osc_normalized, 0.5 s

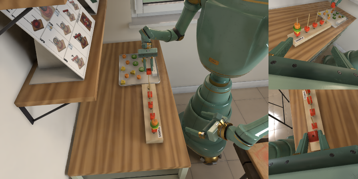R 390 -257 965, 39 51 -76, 79 -61 0, 27. L 486 162 972, 5 -89 -45, -100 -5 0, 110. Camera 986 400 1719, -41 -56 -72, -77 64 -6

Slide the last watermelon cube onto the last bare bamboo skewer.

[-0.003, 0.002, -0.067, 0.003, 0.002, 0.002, 0.56, 0.000, 0.000, 0.000, 0.000, 0.000, 0.000, -1.00]
